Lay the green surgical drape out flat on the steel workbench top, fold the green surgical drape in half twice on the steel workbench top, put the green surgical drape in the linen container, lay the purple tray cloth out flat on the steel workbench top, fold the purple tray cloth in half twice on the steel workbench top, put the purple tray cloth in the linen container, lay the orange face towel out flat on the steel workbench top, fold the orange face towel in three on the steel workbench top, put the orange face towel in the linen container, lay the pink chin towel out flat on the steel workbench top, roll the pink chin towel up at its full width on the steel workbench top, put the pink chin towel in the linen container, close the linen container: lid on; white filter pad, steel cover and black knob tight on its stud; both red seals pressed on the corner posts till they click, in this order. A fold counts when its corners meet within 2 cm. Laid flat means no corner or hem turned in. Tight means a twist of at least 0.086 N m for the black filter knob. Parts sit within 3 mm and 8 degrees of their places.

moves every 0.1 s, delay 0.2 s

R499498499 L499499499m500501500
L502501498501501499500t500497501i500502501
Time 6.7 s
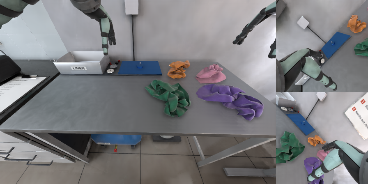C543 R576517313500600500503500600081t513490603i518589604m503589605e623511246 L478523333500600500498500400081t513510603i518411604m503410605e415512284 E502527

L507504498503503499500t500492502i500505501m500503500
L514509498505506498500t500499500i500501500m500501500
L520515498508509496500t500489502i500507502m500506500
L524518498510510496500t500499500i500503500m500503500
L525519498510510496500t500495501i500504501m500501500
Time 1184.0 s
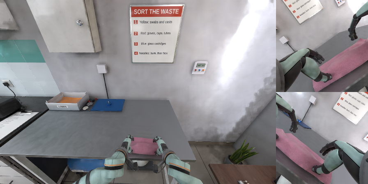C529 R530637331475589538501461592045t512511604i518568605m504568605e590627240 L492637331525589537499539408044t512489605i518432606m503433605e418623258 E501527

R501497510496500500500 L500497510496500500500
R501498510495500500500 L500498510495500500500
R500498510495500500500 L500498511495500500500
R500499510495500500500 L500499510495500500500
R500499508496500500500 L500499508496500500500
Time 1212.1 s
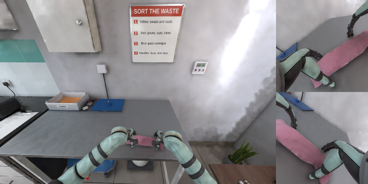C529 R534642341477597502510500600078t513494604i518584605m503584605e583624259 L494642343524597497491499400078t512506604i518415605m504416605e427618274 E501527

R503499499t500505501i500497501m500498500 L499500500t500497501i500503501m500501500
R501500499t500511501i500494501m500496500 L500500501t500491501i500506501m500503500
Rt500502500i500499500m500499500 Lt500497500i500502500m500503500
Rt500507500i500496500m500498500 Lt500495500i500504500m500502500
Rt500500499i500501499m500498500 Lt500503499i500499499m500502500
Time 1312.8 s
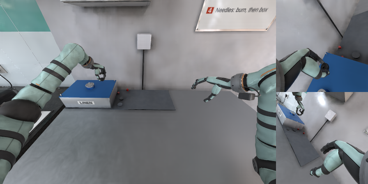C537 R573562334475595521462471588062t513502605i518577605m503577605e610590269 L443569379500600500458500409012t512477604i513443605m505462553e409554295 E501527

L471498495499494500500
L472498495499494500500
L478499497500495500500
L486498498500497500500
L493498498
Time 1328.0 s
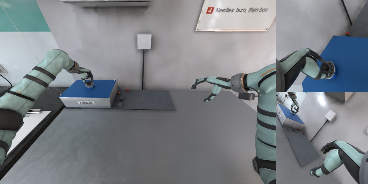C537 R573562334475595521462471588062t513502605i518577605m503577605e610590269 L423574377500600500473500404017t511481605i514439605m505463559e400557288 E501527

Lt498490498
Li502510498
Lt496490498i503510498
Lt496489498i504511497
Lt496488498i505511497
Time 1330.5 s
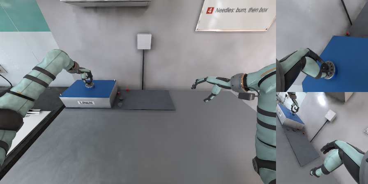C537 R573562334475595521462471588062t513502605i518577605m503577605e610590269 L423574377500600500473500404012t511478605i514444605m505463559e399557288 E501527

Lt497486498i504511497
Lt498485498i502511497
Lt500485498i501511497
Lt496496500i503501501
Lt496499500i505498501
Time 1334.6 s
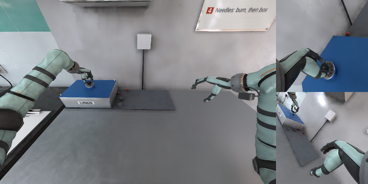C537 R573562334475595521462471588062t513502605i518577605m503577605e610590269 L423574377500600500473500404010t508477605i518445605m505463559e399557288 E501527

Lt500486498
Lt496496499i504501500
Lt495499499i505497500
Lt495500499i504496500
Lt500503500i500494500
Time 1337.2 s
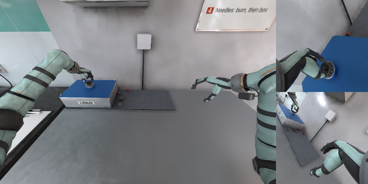C537 R573562334475595521462471588062t513502605i518577605m503577605e610590269 L423574377500600500473500404015t506480605i519442605m505463559e399557288 E501527

Lt508501500i494499500
Lt506499500i496501500
Lt503494499i499506499
Lt501489498i501511498
Lt500487498i501513498
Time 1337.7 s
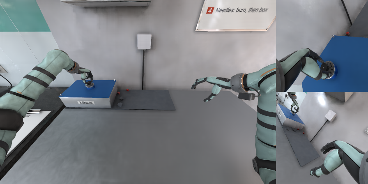C537 R573562334475595521462471588062t513502605i518577605m503577605e610590269 L423574377500600500473500404018t513482605i513439605m505463559e399557288 E501527

Lt498489498
Li501510498
hold
Lt498490497i502510497
hold
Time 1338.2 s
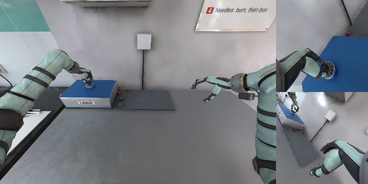C537 R573562334475595521462471588062t513502605i518577605m503577605e610590269 L423574377500600500473500404012t513477605i512444605m505463559e399557288 E501527

hold
Lt498490498
Lt498489498i502509498
hold
Lt500501500i501498500
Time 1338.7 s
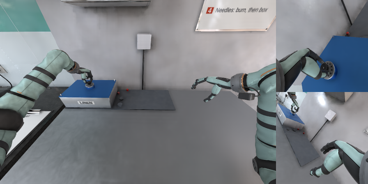C537 R573562334475595521462471588062t513502605i518577605m503577605e610590269 L423574377500600500473500404012t511478605i513444605m505463559e399557288 E501527

Lt500504500i500495500
Li500495500
Lt501503500i499496500
Lt502501500i498498500
Lt503501500i497499500
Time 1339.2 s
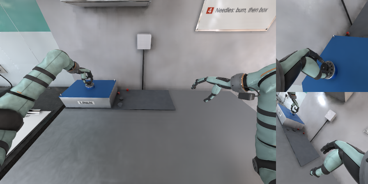C537 R573562334475595521462471588062t513502605i518577605m503577605e610590269 L423574377500600500473500404017t510481605i515440605m505463559e400557288 E501527

Lt503499500i498501500
Lt502496499i500504499
Lt501491499i501509499
Lt500487498i501513498
Lt498489498i502511498
hold
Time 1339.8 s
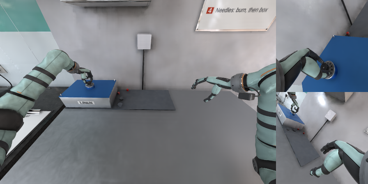C537 R573562334475595521462471588062t513502605i518577605m503577605e610590269 L423574377500600500473500404012t514478604i513442605m505463559e399557288 E501527

hold
hold
Lt499491498
hold
Lt498491498
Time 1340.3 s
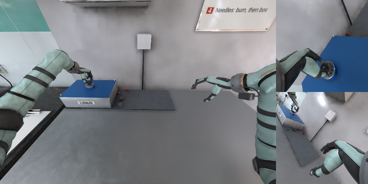C537 R573562334475595521462471588062t513502605i518577605m503577605e610590269 L423574377500600500473500404011t512477605i514444605m505463559e399557288 E501527

hold
hold
Lt501491498i500509498
Lt501497499i500503499
Lt500503500i499497500
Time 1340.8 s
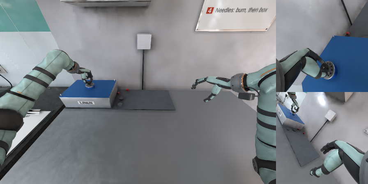C537 R573562334475595521462471588062t513502605i518577605m503577605e610590269 L423574377500600500473500404011t511477605i514444605m505463559e399557288 E501527

Lt500505500i499495500
hold
hold
Li500499500
hold
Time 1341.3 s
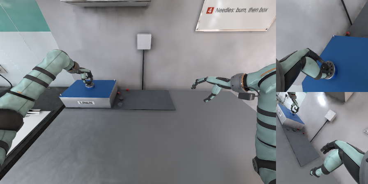C537 R573562334475595521462471588062t513502605i518577605m503577605e610590269 L423574377500600500473500404018t512482605i512439605m505463559e400557288 E501527

hold
Lt501500500m500500502
Lm500501504
Lt501496500i500502500
Lt500494500i500505500
Lt500494500
Lt500495500i500505500
Lt500498499i500502500
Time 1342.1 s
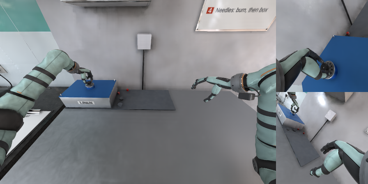C537 R573562334475595521462471588062t513502605i518577605m503577605e610590269 L423574377500600500473500404015t512479605i513440605m505464562e399557288 E501527

Lt501494498i501506499m500500499
Lt501491497i501508498m500500497
hold
Lt501490498i501509498m500500497
Lm500500497
hold
Lm500500497
Li501509498
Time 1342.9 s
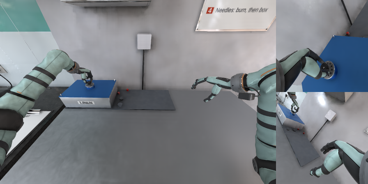C537 R573562334475595521462471588062t513502605i518577605m503577605e610590269 L423574377500600500473500404011t513477604i513443605m505464559e399557288 E501527

Lm500500497
hold
hold
Lm500499498
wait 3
Lt501494499i501506499m500500501
Lt500504500i500496500m500500502
Lt500505500i500495500m500500503
Li499496500
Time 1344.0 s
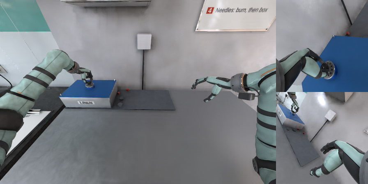C537 R573562334475595521462471588062t513502605i518577605m503577605e610590269 L423574377500600500473500404012t513477605i513443605m506463553e399557288 E501527

Lt501502500m500500502
Lt502501500
Lt502499500i500501500m500500502
Lt501495499i500505499
Lt500489498i501510498
Lt500486498i502514498
Lt497488498
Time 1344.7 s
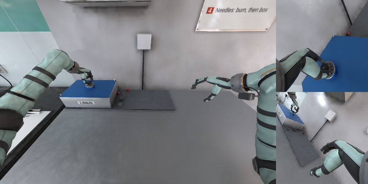C537 R573562334475595521462471588062t513502605i518577605m503577605e610590269 L423574377500600500473500404016t514480604i512440605m506463557e399557288 E501527

Li502512498m500500501
Lt496489497i502512497
Lt496488497i504512496
Lt496487497i505512496
Lt496486498i505512497
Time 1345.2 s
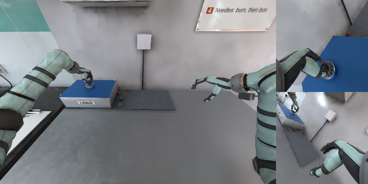C537 R573562334475595521462471588062t513502605i518577605m503577605e610590269 L423574377500600500473500404010t513476605i513444606m506463558e399557288 E501527

Lt497485498i503512497
Lt498484498i501512497
hold
Lt495496499i503500500
Lt494498499i505497500
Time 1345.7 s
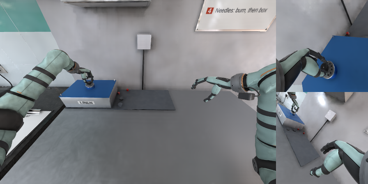C537 R573562334475595521462471588062t513502605i518577605m503577605e610590270 L423574377500600500473500404007t504475605i522449605m506463558e399557289 E501527

Lt494499499i505496500
Lt500502499i501494500
Lt508506500i494492501
Lt514507500i487492500
Lt516506500i486495500
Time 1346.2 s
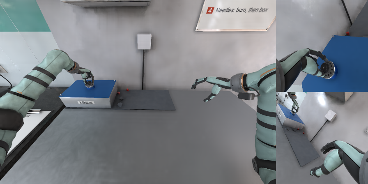C537 R573562334475595520462471588062t513502605i518577605m503577605e610590269 L423574377500600500473500404008t497475605i527445605m506463558e400557288 E501527

Lt511500500i490500500
Lt505493498i496508499
Lt501487497i500513498
Lt498487497i502514497
hold
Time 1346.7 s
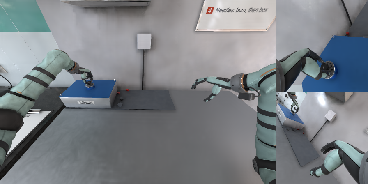C537 R573562334475595521462471588062t513502605i518577605m503577605e610590269 L423574377500600500473500404014t514479605i512441605m506463558e399557288 E501527

Lt497489498i503512497
Lt497488497i504512497
Lt496487498i504512497
Lt496486498i504512497
Lt497485498i503512497
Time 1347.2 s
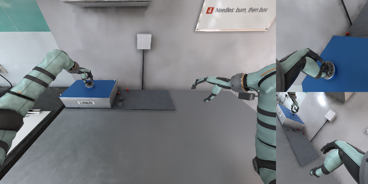C537 R573562334475595521462471588062t513502605i518577605m503577605e610590269 L423574377500600500473500404010t511477604i516445605m506463558e399557288 E501527

Lt498484498i502512497
Li501512497
Lt495495499i504501500
Lt494497499i504499500
Lt494499499i505496500
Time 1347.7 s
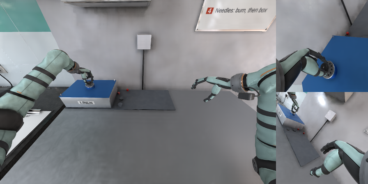C537 R573562334475595521462471588062t513502605i518577605m503577605e610590270 L423574377500600500473500404006t503474606i524450605m506463558e399557289 E501527

Lt497501499i502495500
Lt504504499i496493500
Lt512507500i489492500
Lt516506500i485494500
Lt514503500i489498500
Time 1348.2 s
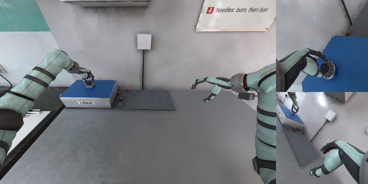C537 R573562334475595521462471588062t513502605i518577605m503577605e610590269 L423574377500600500473500404012t501477605i523442605m506463558e400557288 E501527

Lt507496499i494505499
L500499499t503489498i500511498
Lt501486498i502514498
Lt498488498
Lt497489498
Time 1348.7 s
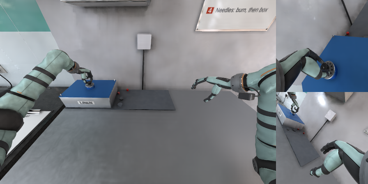C537 R573562334475595521462471588062t513502605i518577605m503577605e610590269 L423574377500600500473500404012t514477604i513443605m506463558e399557288 E501527

Lt496488497i502511497
Lt496488497i504512497
Lt496486497
Lt496485497i504512496
Lt497484498i503512497
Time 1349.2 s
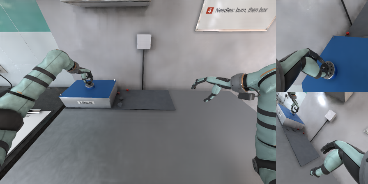C537 R573562334475595521462471588062t513502605i518577605m503577605e610590270 L423574377500600500473500404010t509477605i517445606m506463558e399557288 E501527

Li502512497
Lt500484497i500512497
Lt495496499i504500500
Lt494499499i505497500
Lt495500499i504495500
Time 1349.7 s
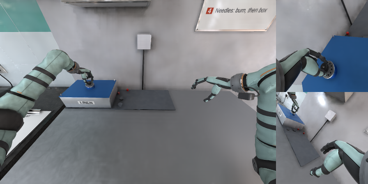C537 R573562334475595521462471588062t513502605i518577605m503577605e610590270 L423574377500600500473500404005t501474605i524451605m506463558e399557289 E501527

Lt501503499i499493500
Lt509506500i492492500
Lt515507500i486493500
Lt515505500i487495500
Lt510498500i492502500
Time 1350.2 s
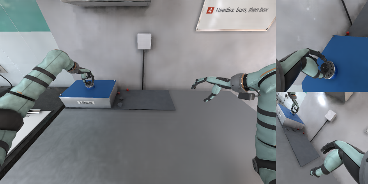C537 R573562334475595521462471588062t513502605i518577605m503577605e610590269 L423574377500600500473500404015t504479605i520441605m506463558e400557288 E501527

Lt504491499i497509499
Lt502486498i501514498
Lt498488497i502513497
hold
Lt497488497i503512497
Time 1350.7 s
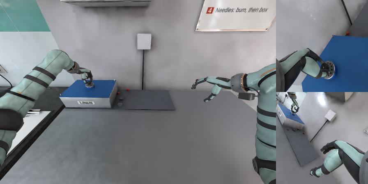C537 R573562334475595521462471588062t513502605i518577605m503577605e610590269 L423574377500600500473500404011t514477605i513443605m506463558e399557288 E501527

Lt496488497i503512497
Lt496487497i504512497
Lt496485498i504513497
Lt498484498i504513497
Lt499484498i502513497
